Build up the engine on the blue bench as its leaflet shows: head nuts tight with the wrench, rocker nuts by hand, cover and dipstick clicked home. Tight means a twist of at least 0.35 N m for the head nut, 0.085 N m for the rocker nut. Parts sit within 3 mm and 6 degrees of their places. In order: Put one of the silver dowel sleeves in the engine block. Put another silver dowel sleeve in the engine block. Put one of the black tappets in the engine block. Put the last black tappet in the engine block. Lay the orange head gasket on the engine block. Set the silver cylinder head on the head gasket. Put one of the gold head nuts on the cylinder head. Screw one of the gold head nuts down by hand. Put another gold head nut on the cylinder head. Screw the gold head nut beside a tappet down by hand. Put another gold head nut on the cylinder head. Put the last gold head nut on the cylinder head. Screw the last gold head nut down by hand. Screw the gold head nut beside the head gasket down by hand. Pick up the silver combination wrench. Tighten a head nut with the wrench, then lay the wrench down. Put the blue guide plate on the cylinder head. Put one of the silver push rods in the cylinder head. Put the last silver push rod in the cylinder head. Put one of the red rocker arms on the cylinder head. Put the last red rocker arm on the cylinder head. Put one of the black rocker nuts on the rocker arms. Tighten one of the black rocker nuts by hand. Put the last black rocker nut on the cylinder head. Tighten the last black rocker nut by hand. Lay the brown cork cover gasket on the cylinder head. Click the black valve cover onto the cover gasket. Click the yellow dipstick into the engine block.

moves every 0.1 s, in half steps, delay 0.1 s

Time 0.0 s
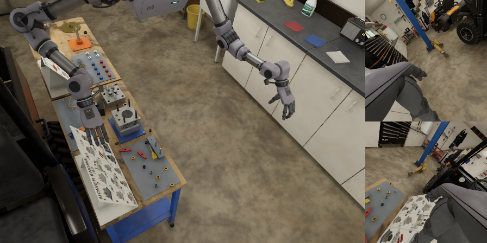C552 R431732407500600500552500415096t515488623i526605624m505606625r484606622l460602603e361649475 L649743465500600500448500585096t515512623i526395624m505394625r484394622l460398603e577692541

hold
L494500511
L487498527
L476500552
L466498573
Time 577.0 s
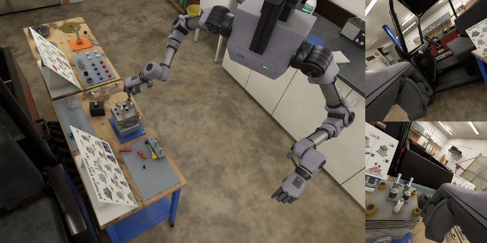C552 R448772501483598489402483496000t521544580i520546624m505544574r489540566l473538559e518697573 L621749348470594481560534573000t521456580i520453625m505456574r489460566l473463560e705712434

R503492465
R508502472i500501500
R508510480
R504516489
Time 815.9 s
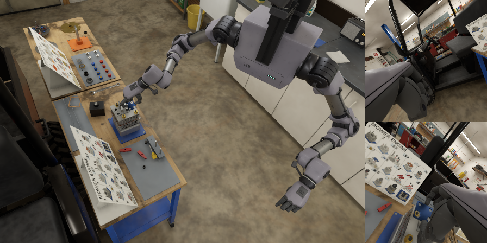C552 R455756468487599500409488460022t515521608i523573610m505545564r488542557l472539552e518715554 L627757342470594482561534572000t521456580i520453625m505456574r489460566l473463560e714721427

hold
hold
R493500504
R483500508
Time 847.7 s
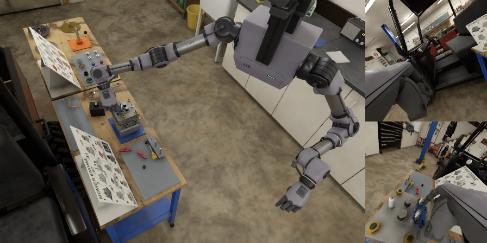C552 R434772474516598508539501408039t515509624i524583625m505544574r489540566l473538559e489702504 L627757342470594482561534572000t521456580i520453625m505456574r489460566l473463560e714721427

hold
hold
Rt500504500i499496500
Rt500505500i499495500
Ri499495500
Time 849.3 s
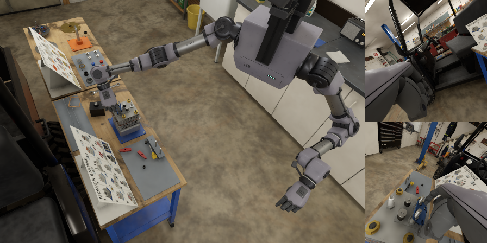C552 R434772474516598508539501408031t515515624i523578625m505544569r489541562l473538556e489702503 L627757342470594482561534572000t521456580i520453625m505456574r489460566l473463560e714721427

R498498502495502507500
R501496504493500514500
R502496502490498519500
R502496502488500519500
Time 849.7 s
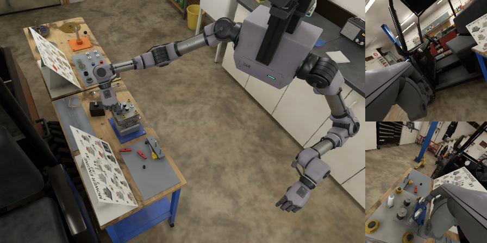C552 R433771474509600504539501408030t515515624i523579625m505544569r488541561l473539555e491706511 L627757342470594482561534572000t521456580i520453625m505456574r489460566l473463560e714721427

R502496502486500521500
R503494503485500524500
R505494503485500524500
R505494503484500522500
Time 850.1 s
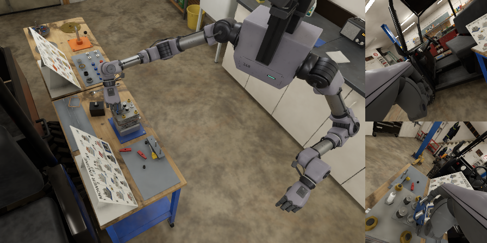C552 R434770474493600495539498408030t515515624i523579625m505544569r488541561l473539555e496707528 L627757342470594482561534572000t521456580i520453625m505456574r489460566l473463560e714721427

R504496501486500521500
R502496502488500519500
R502498502487500517500
R502498502490498512500
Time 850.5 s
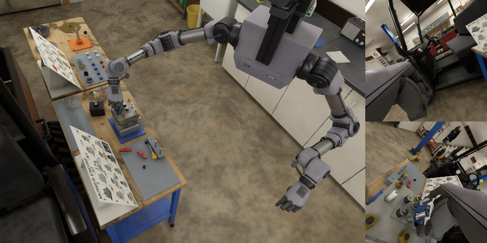C552 R434770474479597487539496408030t515515624i523578625m505544569r488541561l473539555e498703540 L627757342470594482561534572000t521456580i520453625m505456574r489460566l473463560e714721427

hold
R500498500498500502500
R500500500
hold
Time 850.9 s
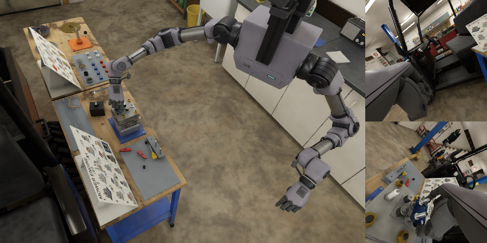C552 R434769474475595483540495408030t515515624i523578625m505544569r488541561l473539555e498701544 L627757342470594482561534572000t521456580i520453625m505456574r489460566l473463560e714721427

hold
R498502498503500495500
R496504499506500491500
R496504499507500486500
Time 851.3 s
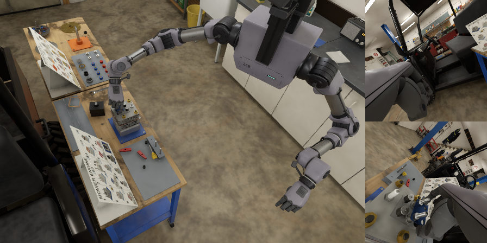C552 R434770474477596485540495408030t515515624i523578625m505544569r488541561l473539555e498701543 L627757342470594482561534572000t521456580i520453625m505456574r489460566l473463560e714721427

R496506499509500486500
R495508497511500483500
R497508497511500483500
R496508499509500486500
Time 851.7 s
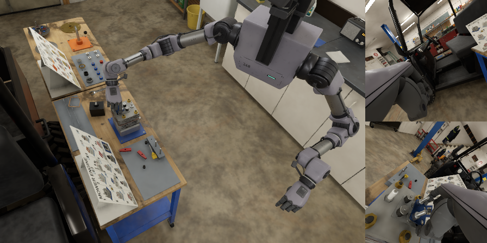C552 R433771473488599491539496408030t515515624i523578625m505544569r488541561l473539555e497706535 L627757342470594482561534572000t521456580i520453625m505456574r489460566l473463560e714721427

R498508500508500488500
R498506498508500490500
R498504498506500491500
hold
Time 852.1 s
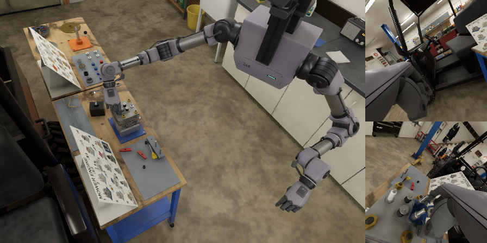C552 R433773473496600496539498408030t515515624i523578625m505544569r488541561l473539555e496708526 L627757342470594482561534572000t521456580i520453625m505456574r489460566l473463560e713721427

R500502500
R500502500
hold
hold
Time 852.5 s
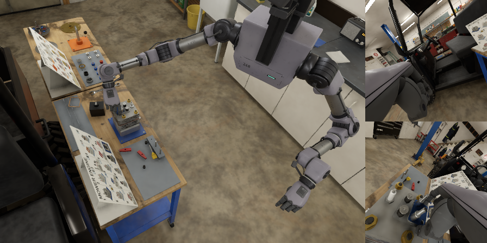C552 R433773473498600497539498408031t515515624i523578625m505544569r488541561l473539555e495708523 L627757342470594482561534572000t521456580i520453625m505456574r489460566l473463560e714721427

hold
Rt501503500
Rt500501500i500499500
Rt500499500i500501500
hold
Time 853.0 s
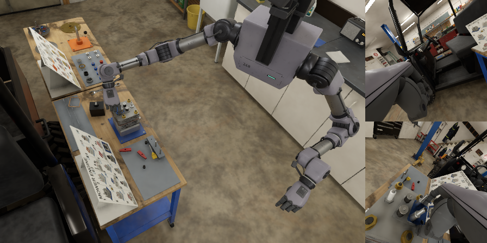C552 R433773473498600497539498408030t515515624i523577625m505544569r488541561l473539555e495708523 L627757342470594482561534572000t521456580i520453625m505456574r489460566l473463560e714721427

Rt500499500i500501500
Rt500498500i500501500
Rt500497500i500503500
Rt500497500
Rm500500503r500499502l500499502
Ri500501500m500500504r500499504l500499503
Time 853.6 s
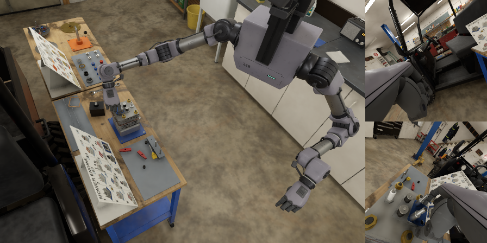C552 R433773473498600497539498408035t515512624i524581625m505544569r488541561l473539555e495708523 L627757342470594482561534572000t521456580i520453625m505456574r489460566l473463560e714721427

Rt500499500i500501500m500500504l500499503
Rm500500503r500500503l500500502
hold
Rl500500501
hold
R500498500
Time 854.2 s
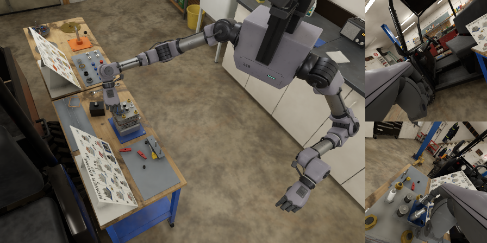C552 R433773473498600497539498408036t515511624i524582625m505543574r489540566l473538559e495708523 L627757342470594482561534572000t521456580i520453625m505456574r489460566l473463560e714721427

R500492500
R500484500
R500472500
R500464500
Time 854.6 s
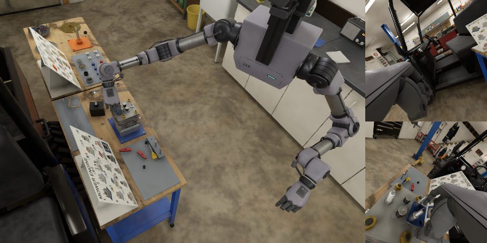C552 R433771473498600497539498408036t515511624i524582625m505544574r489540566l473537559e495708524 L627757342470594482561534572000t521456580i520453625m505456574r489460566l473463560e714721427

R500460500
R502462500
R500462500
R500464500
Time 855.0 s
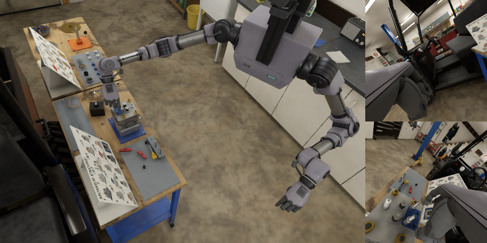C552 R433763473498600497539498408036t515511624i524582625m505544574r489540566l473537559e494705529 L627757342470594482561534572000t521456580i520453625m505456574r489460566l473463560e714721427

R500472500
R500482500
R500492502
hold
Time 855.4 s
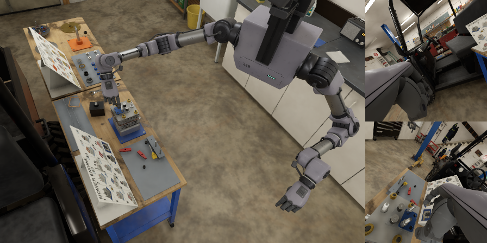C552 R433758473498600497539498408036t515511624i524582625m505544574r489540566l473537559e493702531 L627757342470594482561534572000t521456580i520453625m505456574r489460566l473463560e714721427

R500500500
hold
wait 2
R516498486t500503500i499496500
R531496471t500506500i499493500
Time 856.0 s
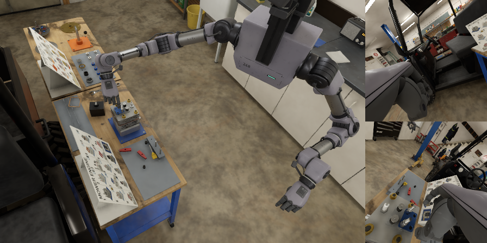C552 R433758473498600497539498408036t515511624i524582625m505544574r489540566l473537559e493702532 L627757342470594482561534572000t521456580i520453625m505456574r489460566l473463560e714721427

R551496452t500509500i499490500
R563498440500502500500t500510500i499489500
R573510441500506500500t500509500i499496500
R575526451500510498500t500503500i499496500
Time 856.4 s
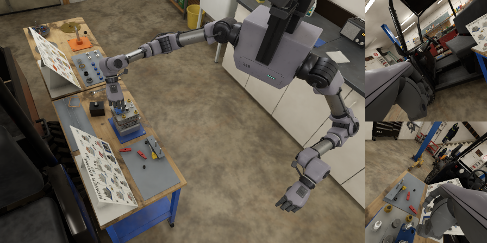C552 R442757465497600497539499408023t515519624i523572625m505544574r489540566l473537559e496704535 L627757342470594482561534572000t521456580i520453625m505456574r489460566l473463560e714721427

R579540459502514498500t500503500
R578546463502516498500t501502499i500496499l500500499
R576548465500518498500t500501500i500499500l500500501
R577548467500518498500t500502500i500499500l500501500
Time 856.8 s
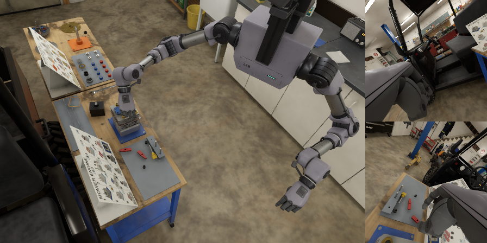C552 R458764456498600499530499405016t515524624i522567625m505544574r489540566l473538559e503711538 L627757342470594482561534572000t521456580i520453625m505456574r489460566l473463560e714721427

R577550469502518498500t500503500i500497500m500500498r500500498l500500499
R577550469502516498500t500501500i500499500m500500501r500500501l500500499
R575554470502516500500i500502500m500500501r500500501l500499500
R569558469502514500500l500500501
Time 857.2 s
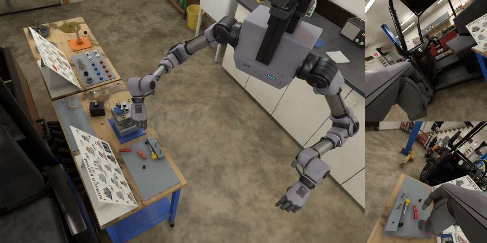C552 R474774449500600500518500402012t515527624i522565625m505544573r489540565l473538559e516723537 L627757342470594482561534572000t521456580i520453625m505456574r489460566l473463560e713721427

R555560470500508500500t500499500
R542558475
R529546482
R518534488
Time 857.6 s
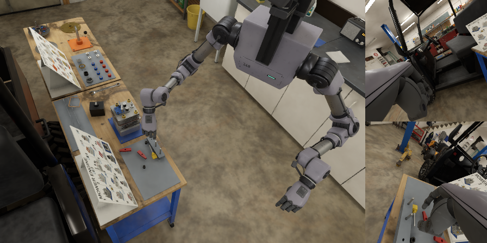C552 R486786443500600500511500401015t515526624i522568625m505544575r489540566l473538560e531736530 L627757342470594482561534572000t521456580i520453625m505456574r489460566l473463560e713721427

R507518494
hold
R500500500
hold
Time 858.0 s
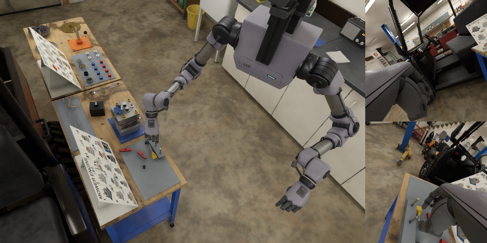C552 R488791442500600500511500401015t515525624i522568625m505544575r489540566l473538560e535738527 L627757342470594482561534572000t521456580i520453625m505456574r489460566l473463560e714721427

hold
hold
R500504500t500503500i500498500
R500512500i500499500m500500499
R502520500t500505499i500497499m500500497r500500498l500500498
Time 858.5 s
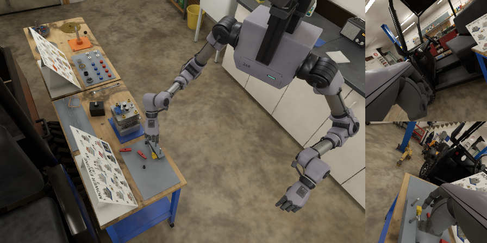C552 R489791442500600500511500401013t515527624i522567625m505544575r489540566l473538560e536738527 L627757342470594482561534572000t521456580i520453625m505456574r489460566l473463560e714721427

R502524500t500501500i500499500m500500499r500499500l500500499
R502526502t500501500i500499500m500500501r500499500
R500526500t500502500i500498500m500500499r500500499l500500499
R500520500t500499500i500499500m500500501r500501500l500500501
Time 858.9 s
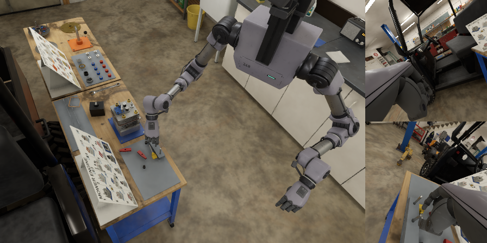C552 R489796442500600500511500401010t515529624i522566625m505543574r489539566l473538559e537739525 L627757342470594482561534572000t521456580i520453625m505456574r489460566l473463560e714721427

R500512500t500502500i500499500
Rt500503500i500498500m500500499r500500499l500500499
R500502500t500499500i500501500m500500501r500500501l500500501
Ri500501500
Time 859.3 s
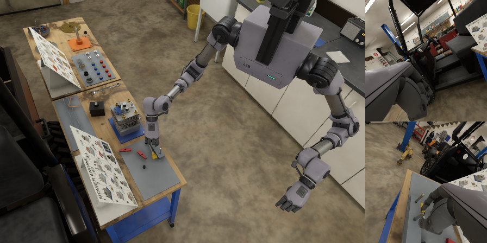C552 R489799442500600500511500401007t515531624i522564625m505544573r489540565l473538558e538739524 L627757342470594482561534572000t521456580i520453625m505456574r489460566l473463560e714721427

Rr500500501l500500501
Rt500501500
Rt500504500i500497500
hold
Rt500504500
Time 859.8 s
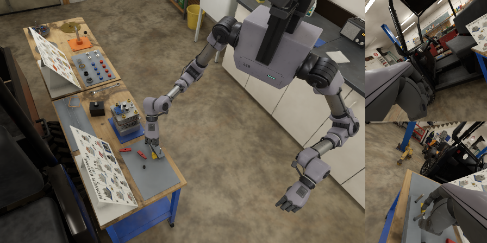C552 R489799442500600500511500401008t515530624i522564625m505543575r489540566l473538559e538739524 L627757342470594482561534572000t521456580i520453625m505456574r489460566l473463560e714721427

Rt500503500i500497500
Rt500503500
Rt500503500i500497500
Rt500503500i500497500
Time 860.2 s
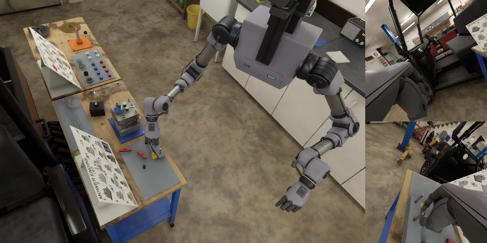C552 R489799441500600500511500401002t515535624i522561625m505543575r489540566l473538559e538739524 L627757342470594482561534572000t521456580i520453625m505456574r489460566l473463560e714721427

Rt500503500i500497500
Rt500503500i500497500
Rt500504500i500496500
Rt500501500i500499500
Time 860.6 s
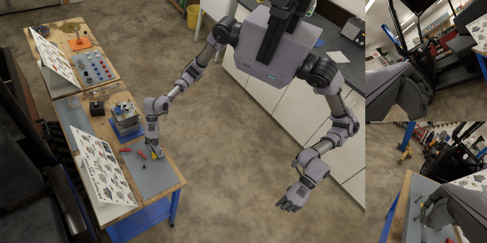C552 R489799441500600500511500401000t515538624i521558625m505543575r489540566l473538559e538739524 L627757342470594482561534572000t521456580i520453625m505456574r489460566l473463560e714721427

Rt501504498i500496498m500500497r500500498l500500498
Rr500500497
Rt501506498i500494498m500500497r500500497l500500497
Rm500500497r500500497
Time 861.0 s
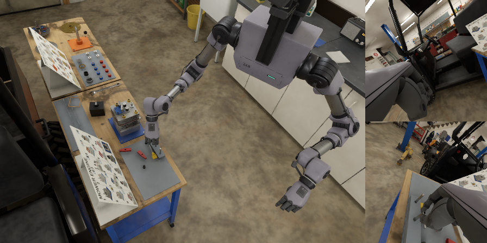C552 R489799442500600500511500401000t515538624i521557625m505543572r489540564l473538558e538739524 L627757342470594482561534572000t521456580i520453625m505456574r489460566l473463560e714721427

Rm500500497r500500497l500500498
Rm500500497r500500497l500501498
hold
Rm500500498r500501498l500501498
hold
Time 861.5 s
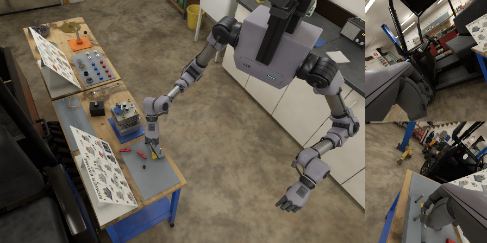C552 R489799442500600500511500401000t515539624i521557625m505544568r489540560l473539555e538739524 L627757342470594482561534572000t521456580i520453625m505456574r489460566l473463560e714721427

hold
R500496500
R500488500
R500480502
R500476502
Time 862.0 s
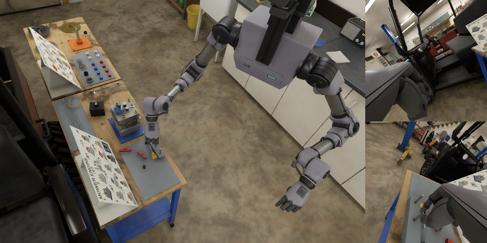C552 R489798441500600500511500401000t515539624i521557625m505544567r488541559l473539553e538739524 L627757342470594482561534572000t521456580i520453625m505456574r489460566l473463560e714721427

R500474500
R500472500
R500470500
R498466500
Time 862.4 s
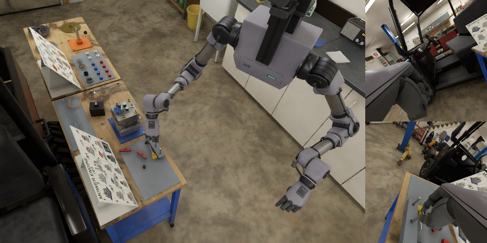C552 R489792442500600500511500401000t515539624i521557625m505544567r488541559l473539553e536738526 L627757342470594482561534572000t521456580i520453625m505456574r489460566l473463560e714721427

R490454502
R480444504500498500500
R467442509500496498500
R457448511500496498500
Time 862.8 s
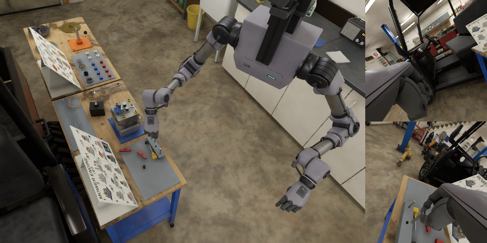C552 R487783442500600500512500401000t515539624i521557625m505544567r488541559l473539553e532736530 L627757342470594482561534572000t521456580i520453625m505456574r489460566l473463560e714721427

R450450515500494500500
R452452514500494500500
R452452514500494500500
R452452512500494500500
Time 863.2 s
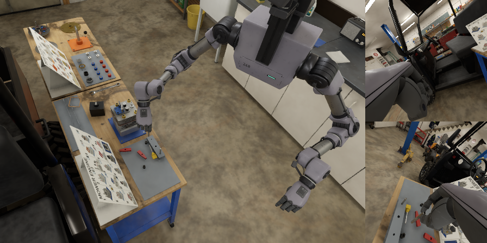C552 R478773445500600500516500401000t515539624i521557625m505544567r488541559l473539553e519727534 L627757342470594482561534572000t521456580i520453625m505456574r489460566l473463560e714721427

R452454512500494500500
R452454514500494498500
R452452514500494500500
R450452515500496500500
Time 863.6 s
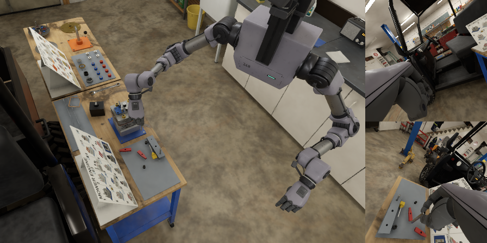C552 R468763448500600500520500402000t515539624i521557625m505544567r488541559l473539553e508718536 L627757342470594482561534572000t521456580i520453625m505456574r489460566l473463560e714721427

R449462519500496500500
R444472526
R441482531
R442490535
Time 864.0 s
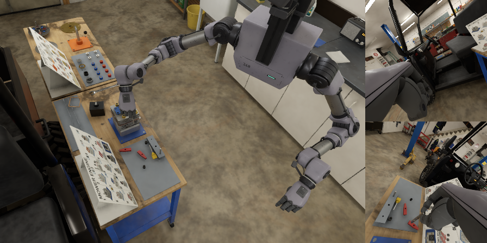C552 R457755452500600500523500403000t515539624i521557625m505544567r488541559l473539553e501709537 L627757342470594482561534572000t521456580i520453625m505456574r489460566l473463560e714721427

R442494535
R440494535
R442494537
R445496540
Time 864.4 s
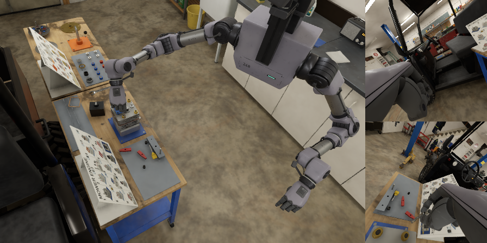C552 R445753459500600500523500403000t515539624i521557625m505544567r488541559l473539553e497704536 L627757342470594482561534572000t521456580i520453625m505456574r489460566l473463560e714721427

R453500547
R458502552
R466502550
R473502547
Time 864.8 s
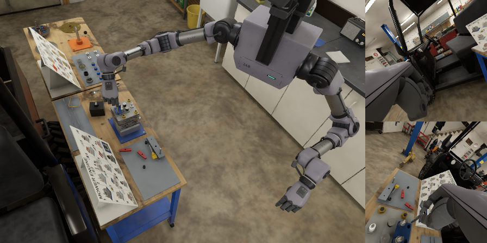C552 R435753468500600500523500403000t515539624i521557625m505544567r488541559l473539553e494700535 L627757342470594482561534572000t521456580i520453625m505456574r489460566l473463560e714721427

R481502535
R487502525
R494500511
hold
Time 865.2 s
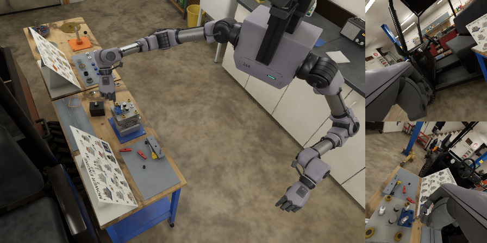C552 R430753476500600500523500403000t515539624i521557625m505544567r488541559l473539553e493698536 L627757342470594482561534572000t521456580i520453625m505456574r489460566l473463560e714721427

hold
R500500500
hold
R498504502497500497500
R498508502493500495500
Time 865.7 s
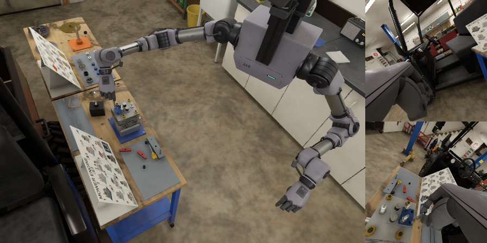C552 R430753476500600500523500403000t515539624i521557625m505544567r488541559l473539553e493697536 L627757342470594482561534572000t521456580i520453625m505456574r489460566l473463560e714721427

R500510500
R500508500
R500508500t502505499i499494498m500501499
R500508502
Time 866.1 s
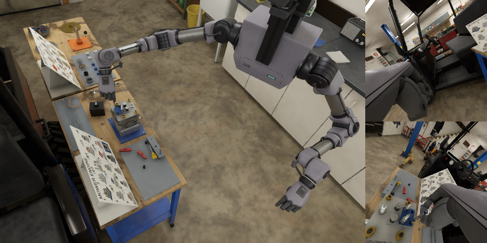C552 R430755477502600497523496403000t515539624i521557625m505544567r488541559l473539553e493698535 L627757342470594482561534572000t521456580i520453625m505456574r489460566l473463560e714721427

R500508502
R500508500
R500508498
R500508500
